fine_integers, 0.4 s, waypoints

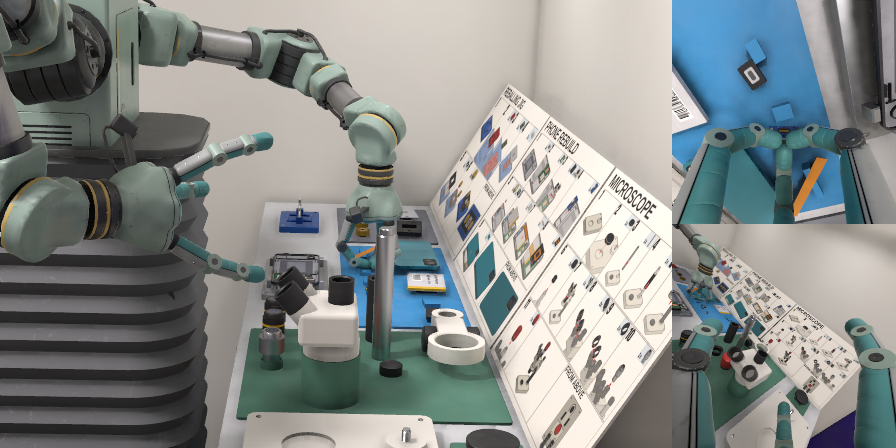R 284 -423 1029, 82 57 -7, 57 -82 3, 142, tips 0 -82 147, 71 41 147, -71 41 147. L 480 210 765, 0 0 -100, -99 -13 0, 5, tips 0 11 132, 10 -6 132, -8 -4 132. Base. Camera 348 -1605 1313, 4 97 -25, 100 -3 3
28440,-42319,102863,-19497,-6385,-18328,14210,0,-8181,14668,7074,4072,14674,-7075,4072,14674,47984,21048,76450,-23570,20745,51,484,0,1116,13215,982,-571,13230,-757,-436,13189,0,0,0

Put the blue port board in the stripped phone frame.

28423,-42319,102865,-19510,-6403,-18325,14210,0,-8180,14669,7073,4070,14675,-7073,4070,14675,47920,21060,77580,-23570,20742,60,0,0,713,13012,369,-169,12828,-457,-268,12883,3,1,-1
